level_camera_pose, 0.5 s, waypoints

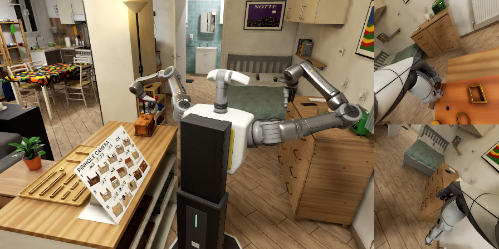R 610 482 1350, 0 100 0, 49 0 87, 104, tips 9 -10 133, 25 112 135, 7 113 135, -11 113 131. L -272 691 1696, 0 100 0, -95 0 -31, 17, tips 16 -35 133, 25 -69 135, 6 -68 135, -11 -47 60. Base. Camera 808, 0 42 91, 100 0 0
R652620588500600500549500587104t500500500i500500500m500500500r500500500 L432673674500600500405500469017t500500500i500500500m500500500r500500500 B500500500

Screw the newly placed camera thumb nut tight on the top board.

L432673674500600500408500460019t500501500i500499500m500499500r500501500
